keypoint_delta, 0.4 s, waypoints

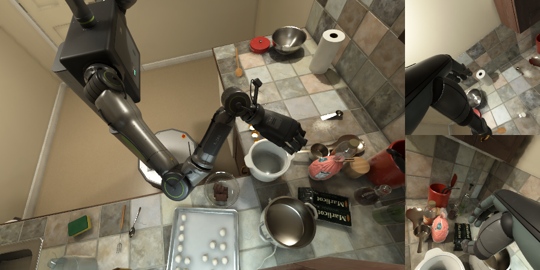R 211 616 321, 36 93 6, 79 -26 -56, 40, tips 18 27 148, 25 84 149, 5 85 149, -15 85 145, -32 88 130. L 154 189 836, 0 100 0, -99 0 -16, 114, tips 18 13 147, 25 -124 148, 5 -124 149, -15 -125 145, -33 -123 122. Camera 992, -11 86 49, 99 13 0

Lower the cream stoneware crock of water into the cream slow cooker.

R520662553433507468451523474t500500500i500500500m500499500r500501500l500500500 L500500500
